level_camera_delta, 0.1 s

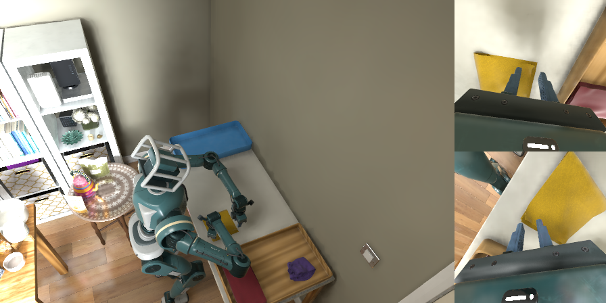R -2 1633 871, 3 99 10, 24 -11 96, 26. L 131 1610 937, 0 100 0, 38 0 -92, 36. Base. Camera 2451, 3 73 68, 100 -4 0

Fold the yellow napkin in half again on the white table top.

R497514496509501498500 L500500500500500500500
